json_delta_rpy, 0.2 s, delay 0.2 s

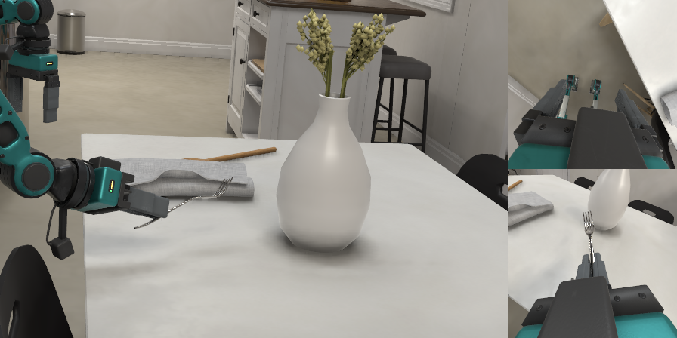R 217 -589 827, 87 -33 -35, -19 -91 38, 9. L 472 -25 830, 0 0 -100, 0 -100 0, 94. Camera -680 -1353 1232, 80 53 -27, 57 -81 8

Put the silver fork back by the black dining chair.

{"right": {"position": {"x": -7.6, "y": -15.5, "z": -6.9}, "rotation": {"roll": 5.3, "pitch": 0.2, "yaw": -6.8}, "grip": 0.00}}
